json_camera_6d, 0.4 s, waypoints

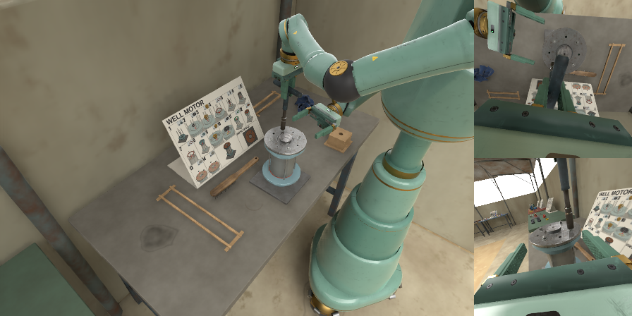R 254 -116 1132, -82 43 -37, -56 -58 59, 110. L 166 -214 1029, 1 71 70, -76 46 -45, 17. Base. Camera 952, -1 -71 -70
{"right": {"position": [0.254, -0.116, 1.132], "rotation": [-0.038, -0.695, -0.718, -0.565, -0.577, 0.590], "gripper": 0.110}, "left": {"position": [0.166, -0.214, 1.029], "rotation": [0.645, 0.530, -0.550, -0.764, 0.461, -0.452], "gripper": 0.017}, "base": [0.000, 0.000, 0.000]}

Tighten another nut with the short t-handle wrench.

{"right": {"position": [0.254, -0.116, 1.132], "rotation": [-0.038, -0.695, -0.718, -0.565, -0.577, 0.590], "gripper": 0.110}, "left": {"position": [0.166, -0.212, 1.029], "rotation": [0.525, 0.593, -0.611, -0.851, 0.378, -0.364], "gripper": 0.000}, "base": [0.000, 0.000, 0.000]}
